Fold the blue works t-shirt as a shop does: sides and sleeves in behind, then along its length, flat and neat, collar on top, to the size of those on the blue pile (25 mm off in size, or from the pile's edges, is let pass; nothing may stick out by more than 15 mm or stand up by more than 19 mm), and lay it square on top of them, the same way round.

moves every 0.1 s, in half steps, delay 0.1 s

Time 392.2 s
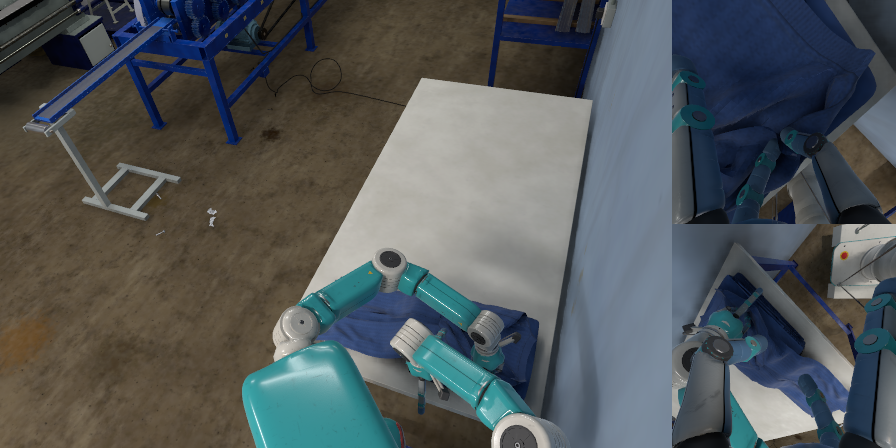C548 R524777383525596515411517542045t500471623i593500611m500529623r404500609e551708317 L568837411513599494590486459002t500505625i592500612m500489625r404500608e503773455

Lt500492496m500511495r501500501
Lt500489493i501500499m500516491r504500504
Lt500487492i498500502m500518490r505500504
Lt500487492i496500503m500519489r505500504
L500490496t500485491i496500503m500521487r505500504
L499480491i496500503r505500504
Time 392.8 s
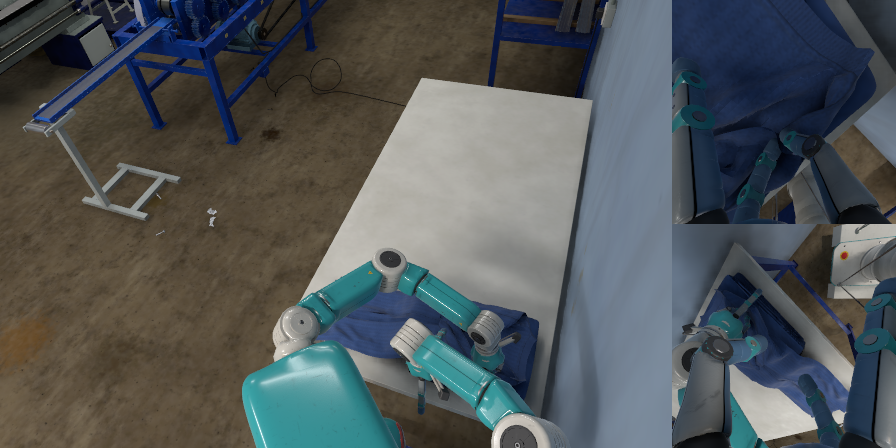C548 R524777383525596515411517542045t500471623i593500611m500529623r404500609e551708317 L568837411513599494590486459000t500504625i589500615m500490625r409500613e503773455

L500474489499500497500i496500503r506500504
L500474489i497500502r506500504
L499474491r506500504
L498476488r506500503
L498476488499500497500r505500503
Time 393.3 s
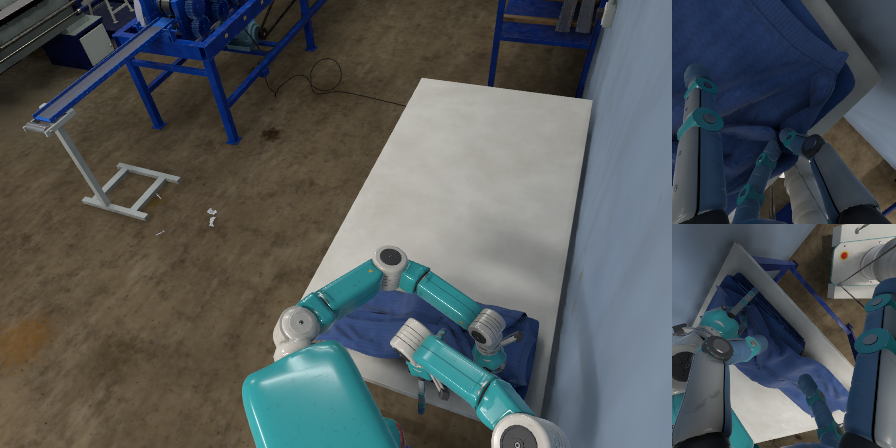C548 R524777383525596515411517542045t500471623i593500611m500529623r404500609e551708317 L568832409514599494590485459000t500504625i583500619m500490625r417500618e503771455

L500474489
L499474491r504500502
L500476489r502500501
L499482493499500497500
Lr501500500
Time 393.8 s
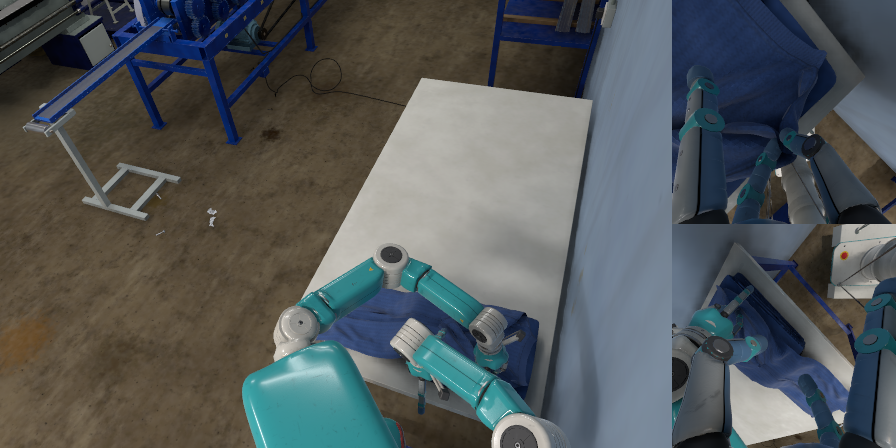C548 R524777383525596515411517542045t500471623i593500611m500529623r404500609e551708317 L569826406515599493590483459000t500504625i582500619m500490625r422500621e504768455

L498496499500500500500
Lr502500501
hold
L502492494499500497500
L505486487
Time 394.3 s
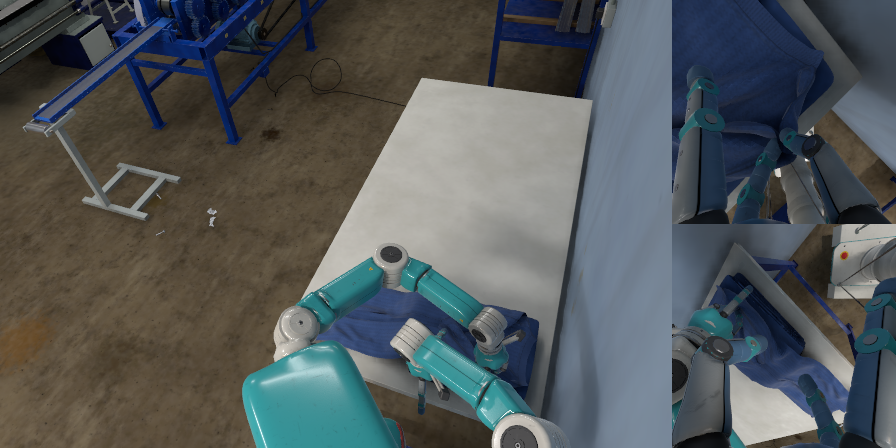C548 R524777383525596515411517542045t500471623i593500611m500529623r404500609e551708317 L569826406516598493589483459000t500504625i582500619m500490625r424500622e504768455

L509484482500500496500
L510484480500500496500
L511492489498500495500
L512504503
L511512509499498497500
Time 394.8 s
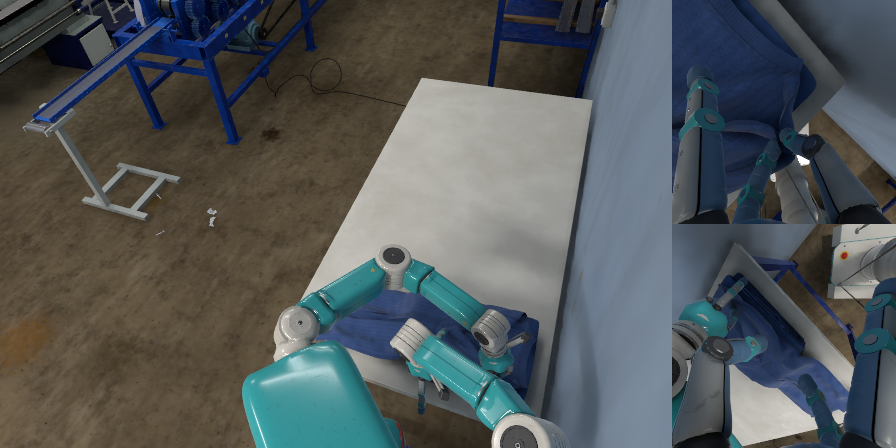C548 R524777383525596515411517542045t500471623i593500611m500529623r404500609e551708317 L572824402520598492589479459000t500504625i582500619m500490625r424500622e506767453

L514512508499498497500
L514512508499498497500
L511512509499498497500
L511510511
L509510515499498497500
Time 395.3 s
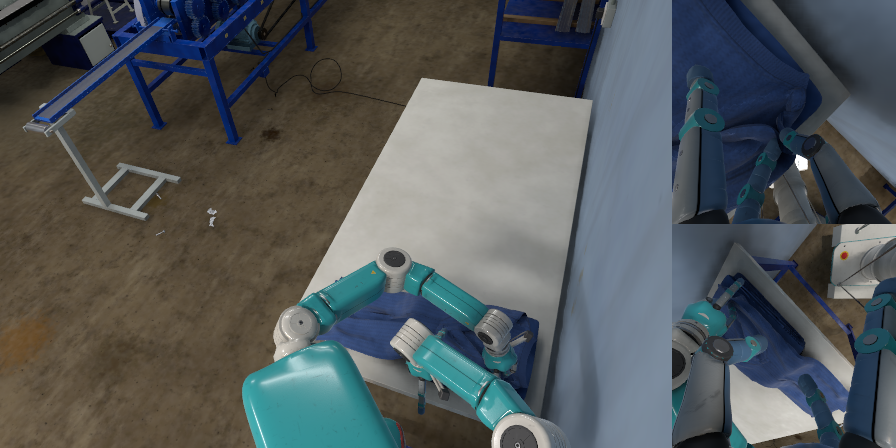C548 R524777383525596515411517542045t500471623i593500611m500529623r404500609e551708317 L576828405522597491589477461000t500504625i583500619m500490625r424500622e506770452

L507510516
L506510517
L508508516
L508508516
L508510516499498502500
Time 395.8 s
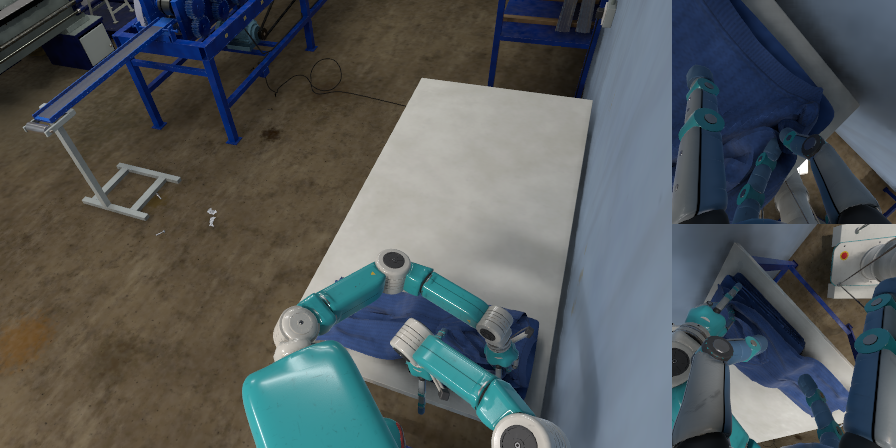C548 R524777383525596515411517542045t500471623i593500611m500529623r404500609e551708317 L578831410523597491589476462000t500504625i583500619m500490625r424500622e505772453

L507510516
L504504510
hold
hold
hold
hold
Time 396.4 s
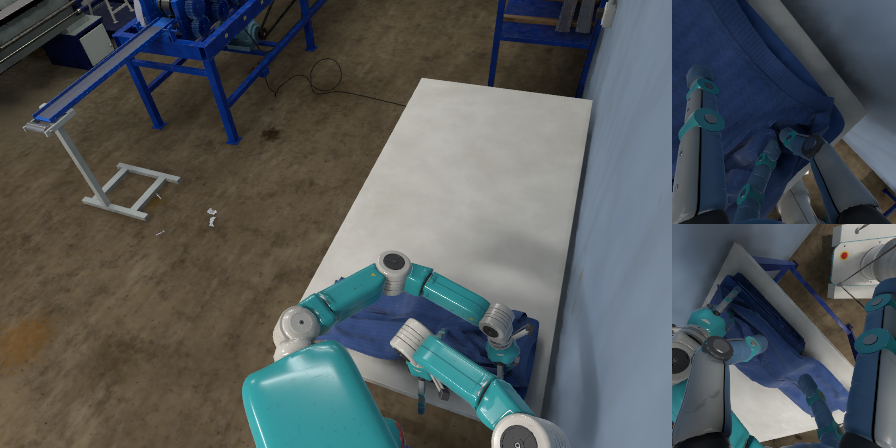C548 R524777383525596515411517542045t500471623i593500611m500529623r404500609e551708317 L580834413522597491590476463000t500504625i583500619m500490625r424500622e505773452

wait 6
L500498500
L502500501t500490493i504500498m500516490r497500498
Lt500505498i507500495m500502496r490500494
L500498500t500519500i511500492m500488498r485500491
L501500503t500519499i508500494m500484499
L501498503t500517499i506500495m500484501r489500492
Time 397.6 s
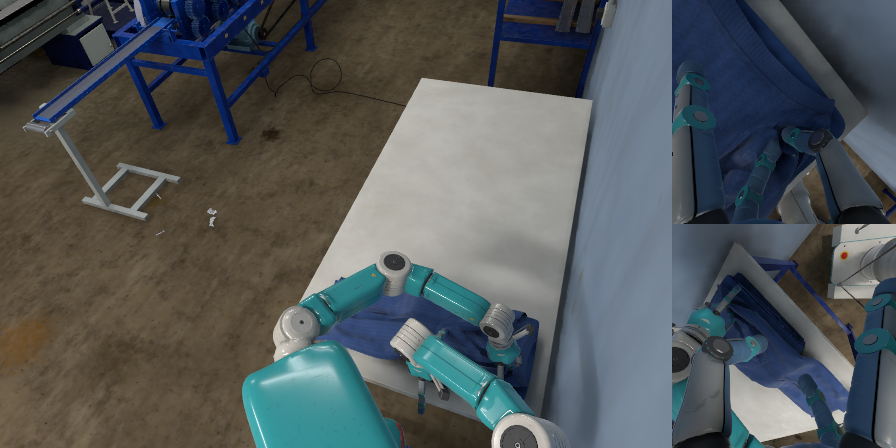C548 R524777383525596515411517542045t500471623i593500611m500529623r404500609e551708317 L580834413522597491590476463007t500510624i589500615m500490622r416500617e506773452

L499488502t500507499i505500496m500491501r492500494
L500476500
L500472500
L499472502
L499472502501500498500
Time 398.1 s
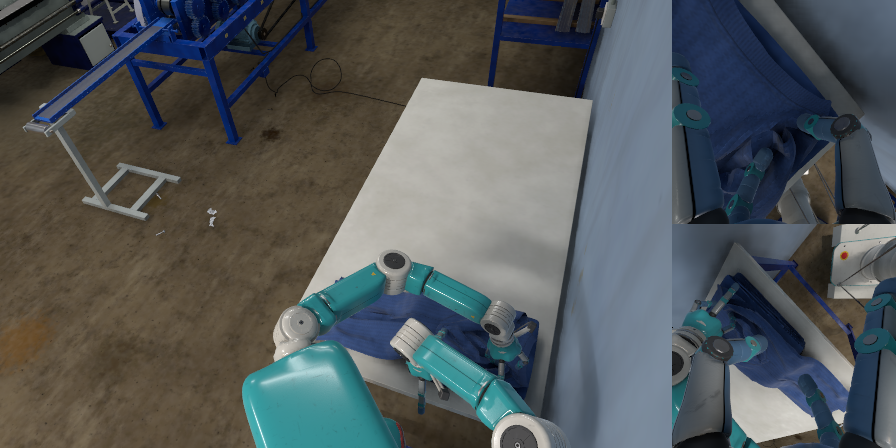C548 R524777383525596515411517542045t500471623i593500611m500529623r404500609e551708317 L581831413522597491590476463037t500526623i595500610m500475623r404500609e506772452

L498470499
L498472499
L498470506
L485458526
L471444544500502500500
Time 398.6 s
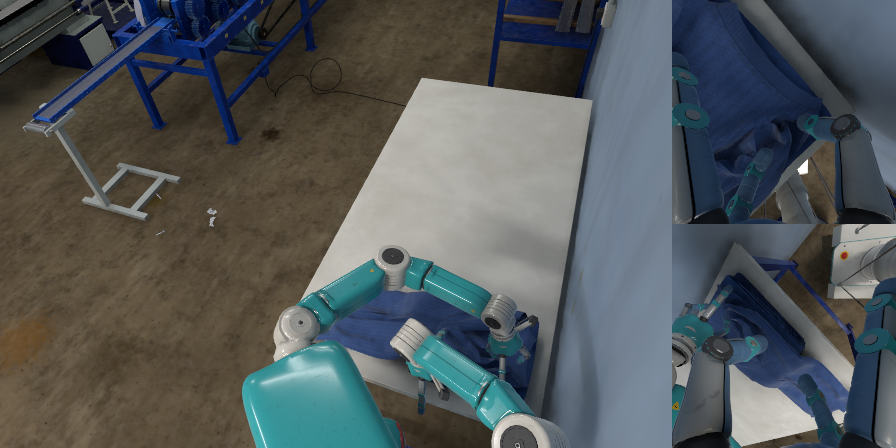C548 R524777383525596515411517542045t500471623i593500611m500529623r404500609e551708317 L581824414523597491589475463037t500526623i595500609m500475623r404500608e505768454

L465438553
L463438554500502500500
L465438555
L465438555502502501500
L465438553
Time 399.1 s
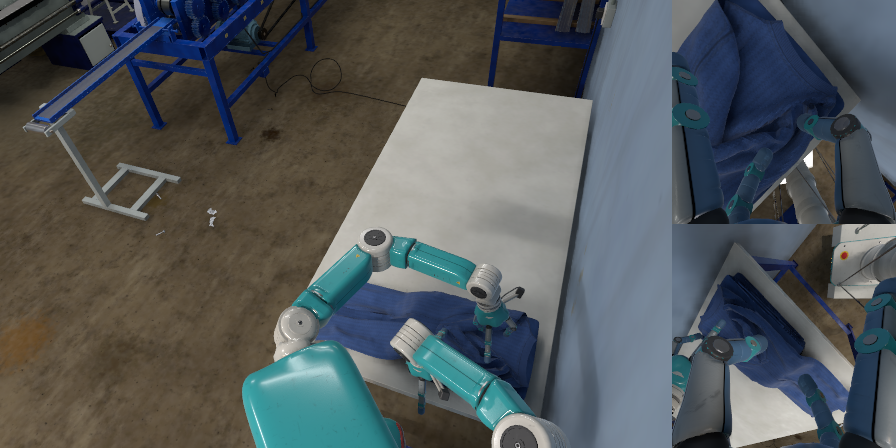C548 R524777383525596515411517542045t500471623i593500611m500529623r404500609e551708317 L572809428523597491589475461037t500526623i595500609m500475623r404500608e495760465

L464438552
L465436555500502500500
L466440551
L479464530
hold
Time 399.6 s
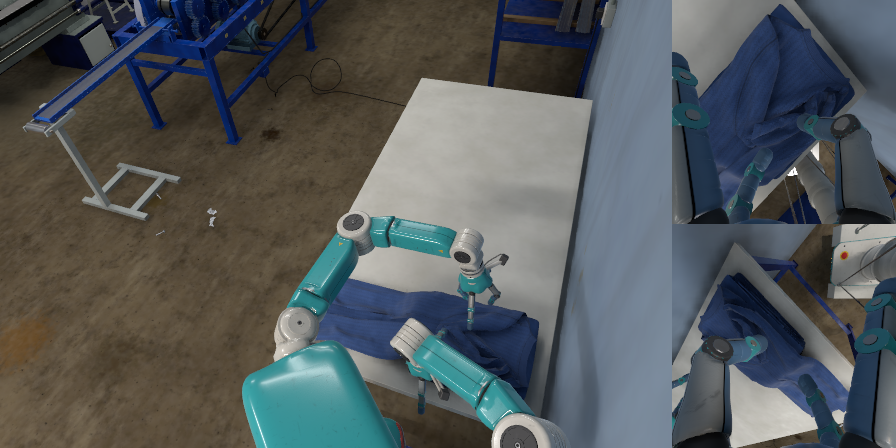C548 R524777383525596515411517542045t500471623i593500611m500529623r404500609e551708317 L563793443523597491588475460037t500526623i595500609m500475623r404500608e483752472

L500496500
hold
L500498496
L507512477
L518528456
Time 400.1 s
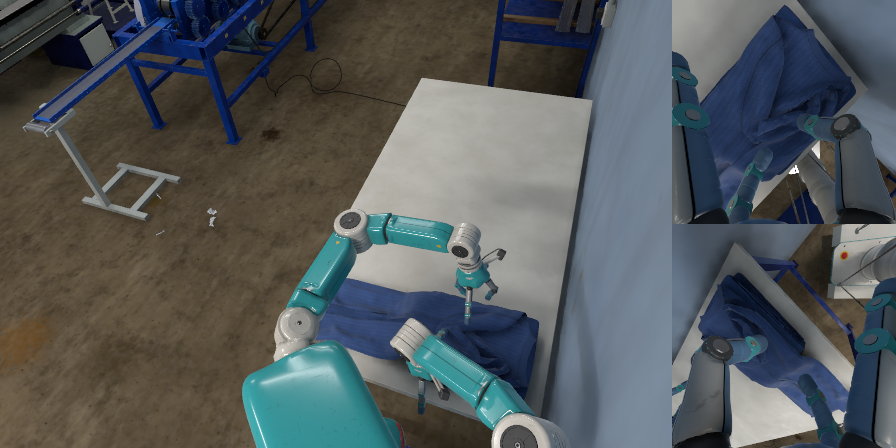C548 R524777383525596515411517542045t500471623i593500611m500529623r404500609e551708317 L562792444523597491588475460037t500526623i595500609m500475623r404500608e483751472

L524538447
L524538447500498500500
L523536449
L522536446500498500500
L522536446
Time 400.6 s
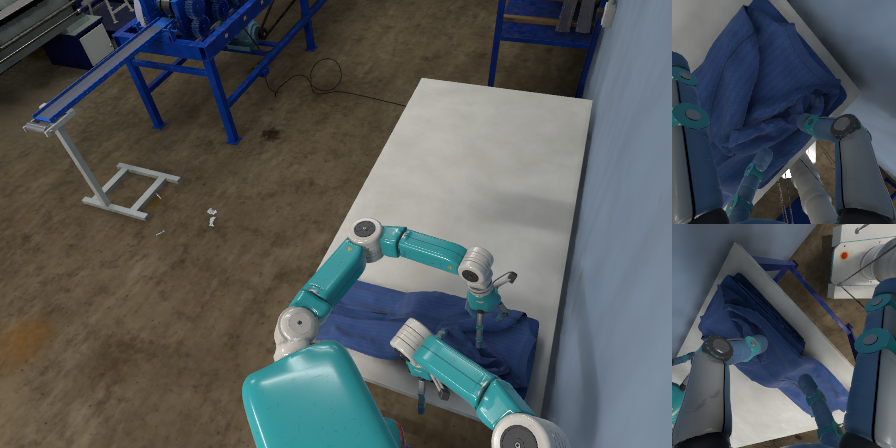C548 R524777383525596515411517542045t500471623i593500611m500529623r404500609e551708317 L568802431523597491589476460037t500526623i595500609m500475623r404500608e492756467

L524534447
L524536447498498499500
L522534446
L521536448500498500500
L522532451
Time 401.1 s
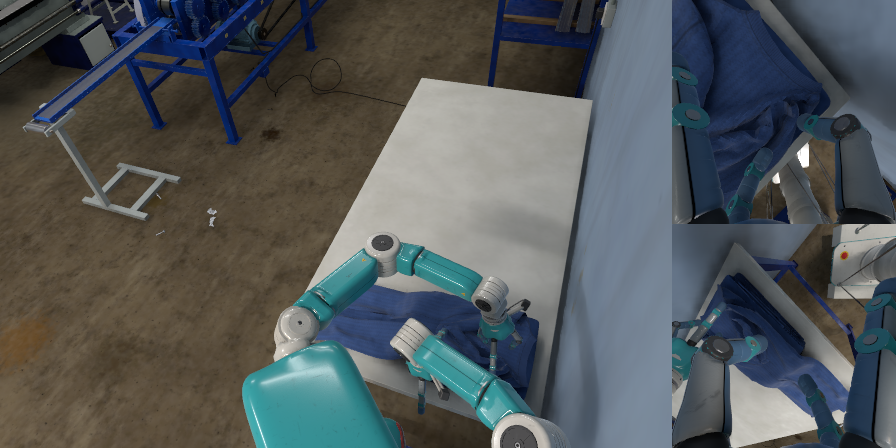C548 R524777383525596515411517542045t500471623i593500611m500529623r404500609e551708317 L575813416522597491589476462037t500526623i595500609m500475623r404500608e501762459

L513518469
L502504490500500500500
hold
hold
hold
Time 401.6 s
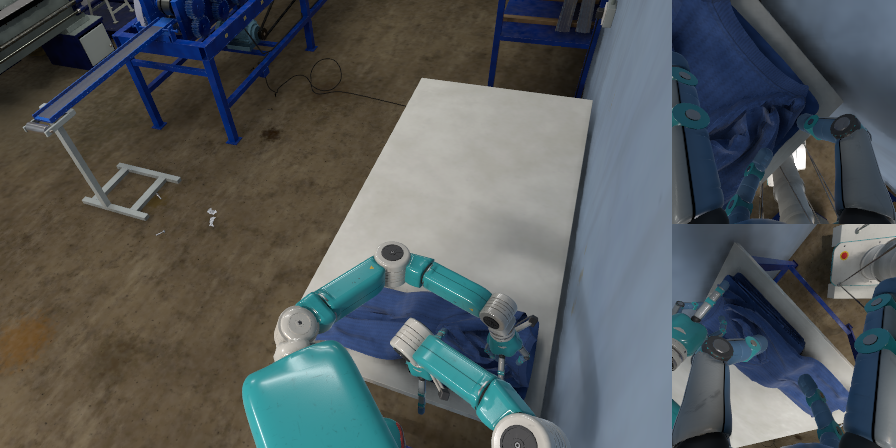C548 R524777383525596515411517542045t500471623i593500611m500529623r404500609e551708317 L578818410522597491590476463037t500526623i595500609m500475623r404500608e506765454

L498500499500504500500
L497504501502508501500
L499508502503508499500
L500508500503508499500
L498508499502510501500
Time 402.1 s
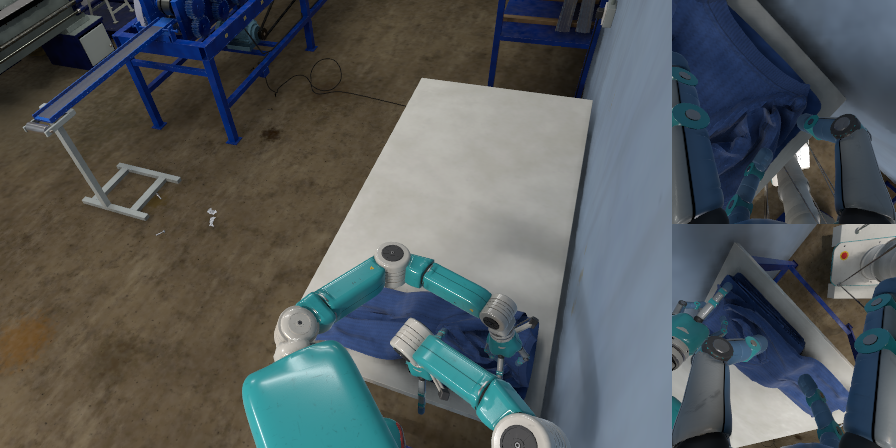C548 R524777383525596515411517542045t500471623i593500611m500529623r404500609e551708317 L578820410522597491588476458037t500526623i595500609m500475623r404500608e506766453

L498508499502510501500
L497508501503508499500
L499506502503508499500
L499506502502510501500
L498508499502510501500
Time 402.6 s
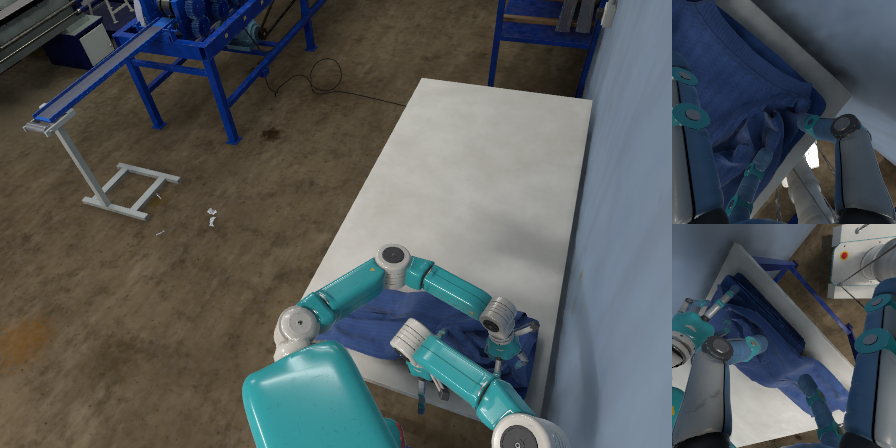C548 R524777383525596515411517542045t500471623i593500611m500529623r404500609e551708317 L578823410521597491584477450037t500526623i595500609m500475623r404500608e506767453

L498508499503508499500
L497508501503508499500
L497506501503510499500
L500506500503510499500
L500506500502508501500
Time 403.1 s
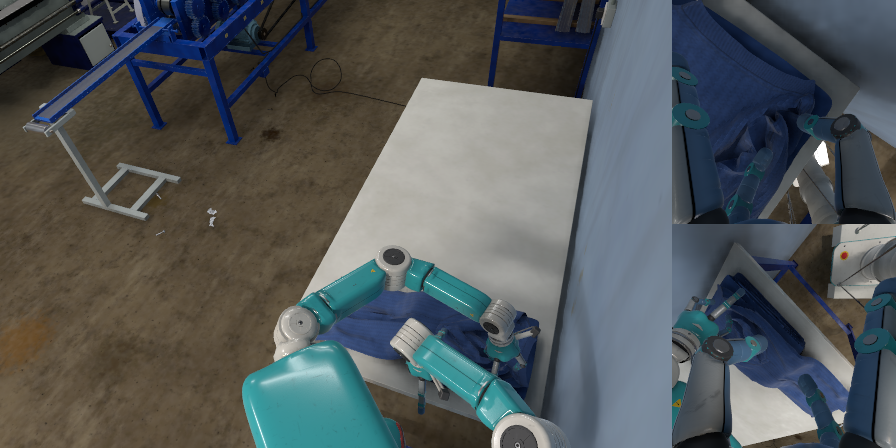C548 R524777383525596515411517542045t500471623i593500611m500529623r404500609e551708317 L578826411520598491579479443037t500526623i595500609m500475623r404500608e506768453

L498508499502508501500
L498508499503508499500
L497508501503508499500
L497508501502510501500
L498508499502508501500
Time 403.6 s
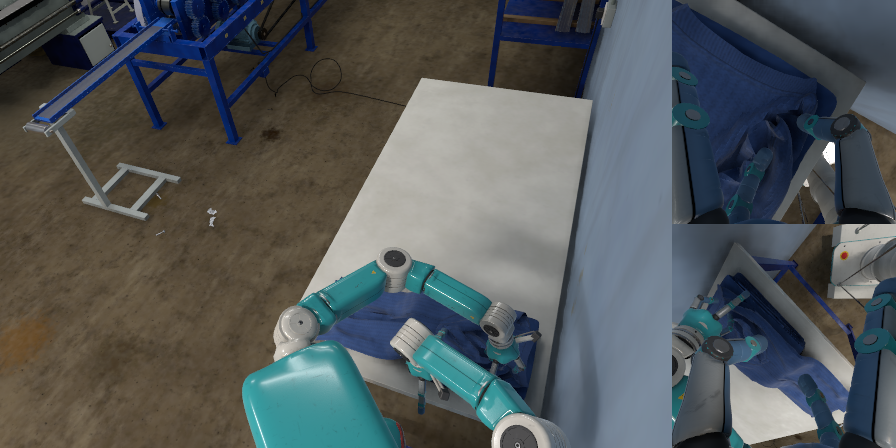C548 R524777383525596515411517542045t500471623i593500611m500529623r404500609e551708317 L578829411520598492574480436037t500526623i595500609m500475623r404500608e506769452

L498508499
L498508499
L500506500
L500506500
L498506499
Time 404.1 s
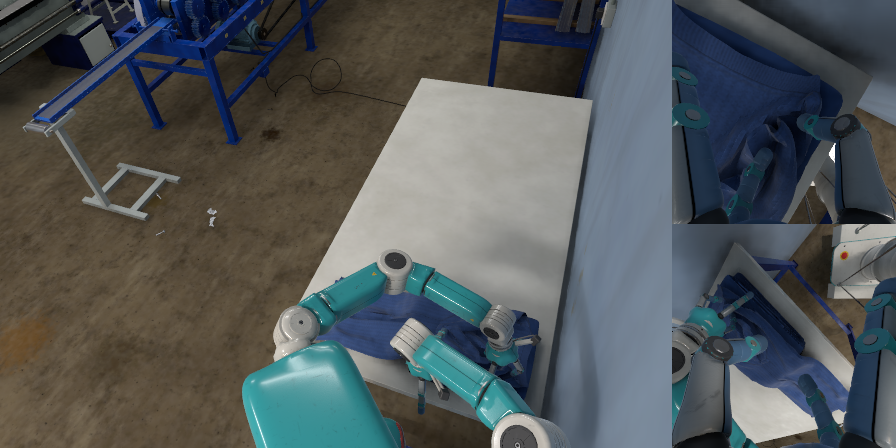C548 R524777383525596515411517542045t500471623i593500611m500529623r404500609e551708317 L578832411519598492572481433037t500526623i595500609m500475623r404500608e506771452

L498508499
L498508499
L498506499
L498506499
L498506499
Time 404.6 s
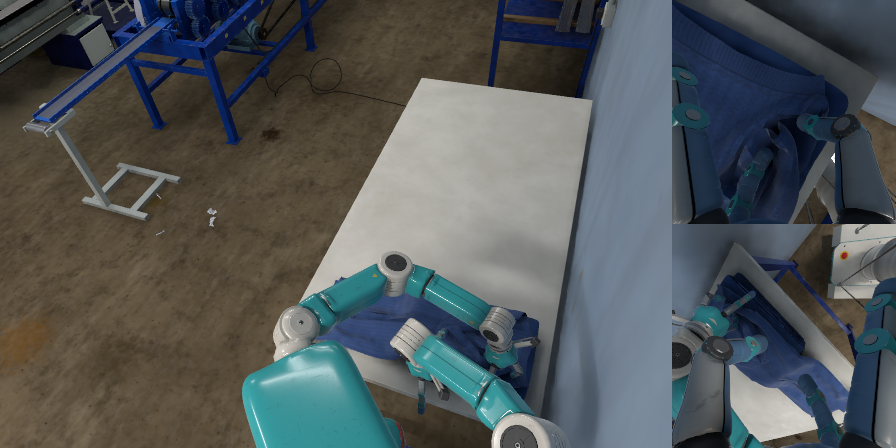C548 R524777383525596515411517542045t500471623i593500611m500529623r404500609e551708317 L578835411519598492572481433037t500526623i595500609m500475623r404500608e506773451

hold
hold
hold
Lt500496500m500505500
hold
Lt500496500
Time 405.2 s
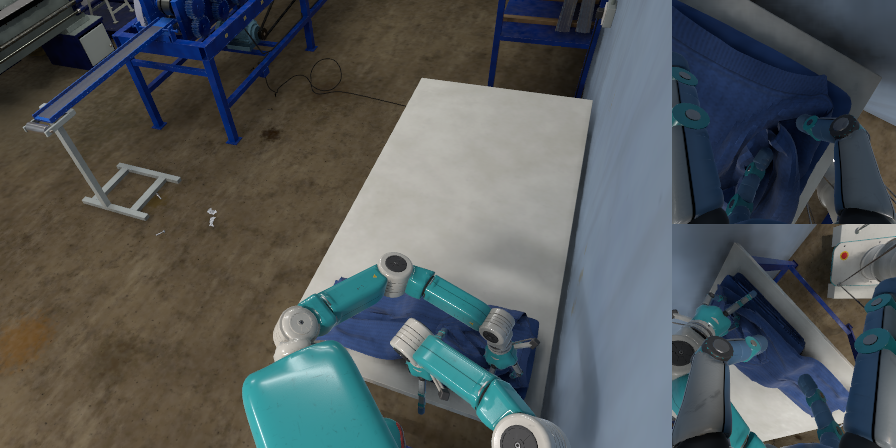C548 R524777383525596515411517542045t500471623i593500611m500529623r404500609e551708317 L578836411519598492572481433034t500524623i595500609m500477623r404500608e506773451

Lt500496500m500505500
Lt500496500m500505500
Lt500496500m500505500
Lt500496500m500505500
Lt500496500m500505500
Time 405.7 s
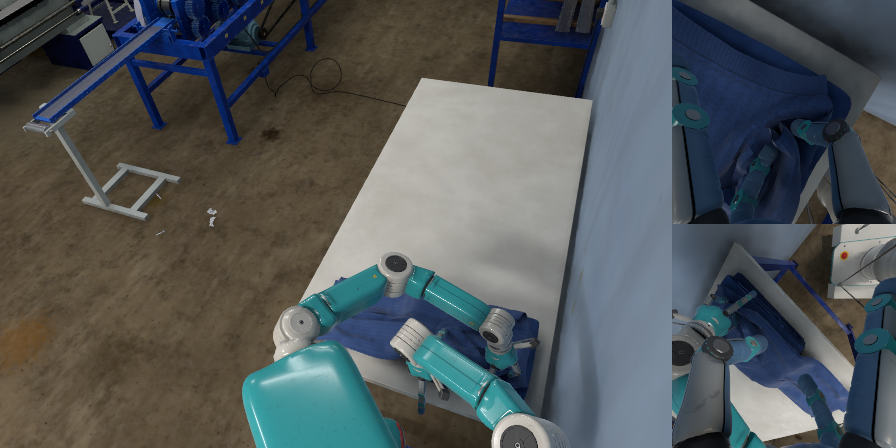C548 R524777383525596515411517542045t500471623i593500611m500529623r404500609e551708317 L578836411519598492572481433021t500517623i595500609m500483623r404500608e506773451

Lt500496500m500505500
Lt500496500m500506500
Lt500495500m500506500
Lt500495500m500506499
Lt500495500m500506499
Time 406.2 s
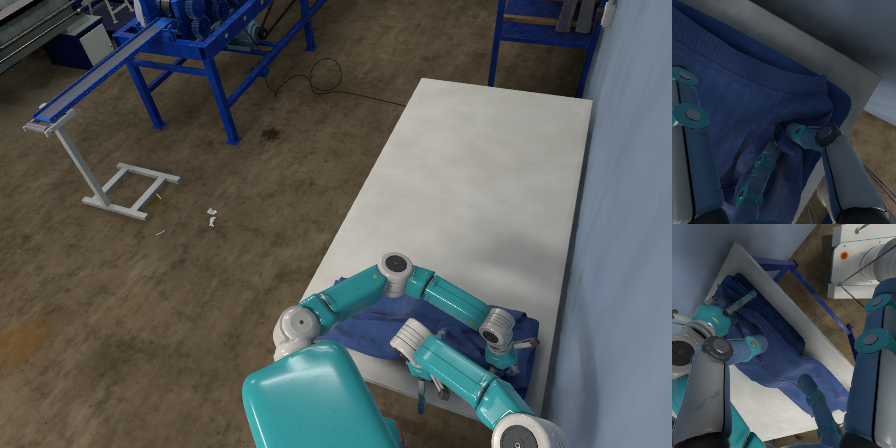C548 R524777383525596515411517542045t500471623i593500611m500529623r404500609e551708317 L578836411519598492572481433007t500511623i595500609m500490624r404500608e506773451

Lt500495500m500506499
Lt500495500m500507501
Lt500494499m500508501
Lt500493499m500510499
Lt500495497m500509496
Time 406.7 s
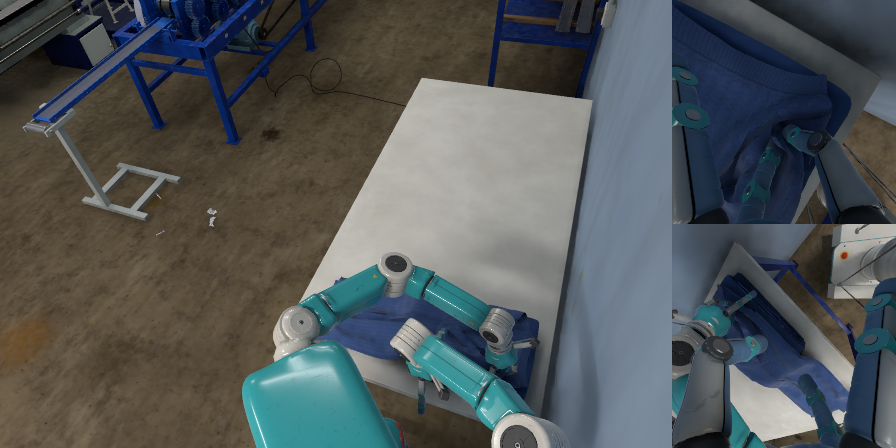C548 R524777383525596515411517542045t500471623i593500611m500529623r404500609e551708317 L578836411519598492572481433002t500508625i595500609m500492628r404500608e506773451

L500498500t500491495i499500500m500516493r501500501
Lt500487492i497500503m500522489r504500504
Lt500486492i494500505m500522489r506500505
Li494500504m500522489r506500505
Li494500504r505500504
